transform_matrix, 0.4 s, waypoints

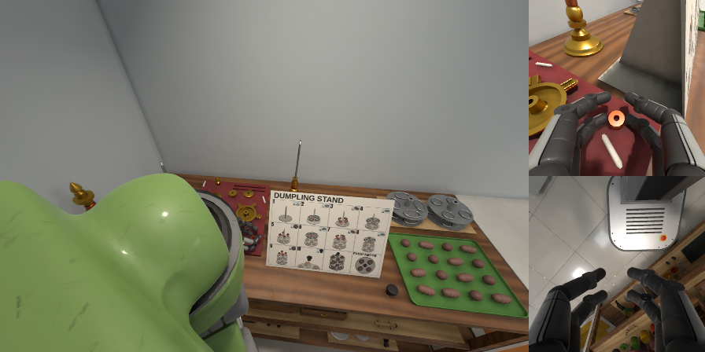R 191 -176 742, 0 0 -100, 0 100 0, 29, tips 18 -23 147, 18 23 146, -18 23 146, -18 -23 147. L 355 449 841, 79 -22 -57, -26 -96 0, 18, tips 19 18 146, 18 -16 146, -18 -21 147, -18 20 147. Base. Head 50 42. Camera 84 65 1594, 48 57 -67, 77 -64 0
right matrix: -1.000 0.000 0.000 0.191 0.000 1.000 0.000 -0.176 0.000 0.000 -1.000 0.742; gripper: 0.029; thumb: 0.018 -0.023 0.147; index: 0.018 0.023 0.146; middle: -0.018 0.023 0.146; ring: -0.018 -0.023 0.147
left matrix: 0.554 -0.263 0.790 0.355 -0.151 -0.965 -0.215 0.449 0.819 0.000 -0.574 0.841; gripper: 0.018; thumb: 0.019 0.018 0.146; index: 0.018 -0.016 0.146; middle: -0.018 -0.021 0.147; ring: -0.018 0.020 0.147
base: 0.000 0.000 0.000
head: 0.871 0.733

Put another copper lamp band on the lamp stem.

left matrix: 0.554 -0.263 0.790 0.354 -0.151 -0.965 -0.215 0.448 0.819 0.000 -0.574 0.844; gripper: 0.022; thumb: 0.019 0.019 0.146; index: 0.018 -0.019 0.146; middle: -0.018 -0.016 0.146; ring: -0.018 0.015 0.146
